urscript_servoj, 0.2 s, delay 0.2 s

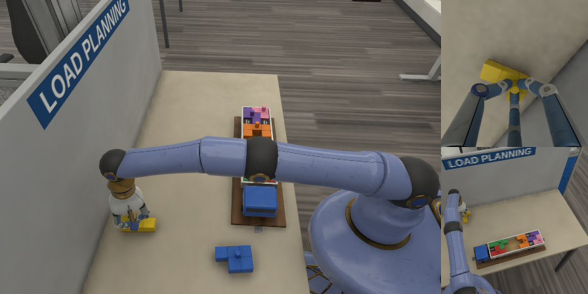R joints -3 74 -11 34 11 69 -3, 732 -6 50, 8 -1 -100, 100 -2 8, 11, tips 0 -13 147, 11 7 146, -12 7 146. Torso joints 590. Base. Camera 454 403 803, 4 -69 -72, -100 -6 1
servoj([-0.0488, 1.2863, -0.1981, 0.5897, 0.1973, 1.1990, -0.0498])
rq_move(236)
set_thumb([0.000, -0.013, 0.147])
set_index([0.011, 0.007, 0.146])
set_middle([-0.012, 0.007, 0.146])
set_torso([0.590])
set_base([0.000, 0.000, 0.0000])

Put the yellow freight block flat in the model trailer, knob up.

servoj([-0.0498, 1.2661, -0.1987, 0.5954, 0.1952, 1.2129, -0.0493])
rq_move(255)
set_thumb([0.000, -0.002, 0.140])
set_index([-0.003, -0.001, 0.138])
set_middle([0.001, -0.001, 0.138])
